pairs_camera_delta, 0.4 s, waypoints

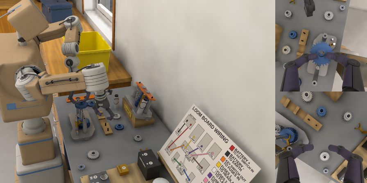R -177 140 1390, 4 76 65, 84 33 -44, 36, tips 0 -27 130, 0 26 131. L -314 66 1463, 18 96 20, -79 26 -55, 19, tips 0 19 131, 0 -16 131. Base. Camera 1865, 7 -86 -51

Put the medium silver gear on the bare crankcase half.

R: position x=+134 y=+55 z=+55 rotation rx=+7.7 ry=+4.0 rz=-3.2 grip=+1 thumb thumb_x=+0 thumb_y=+0 thumb_z=+0 index index_x=+0 index_y=+0 index_z=+0 | L: position x=+1 y=+13 z=+6 rotation rx=+0.2 ry=+0.6 rz=-0.1 grip=-14 thumb thumb_x=+0 thumb_y=-15 thumb_z=-10 index index_x=+0 index_y=+22 index_z=-15 | base forward=+0 left=+0 turn_left=+0.1
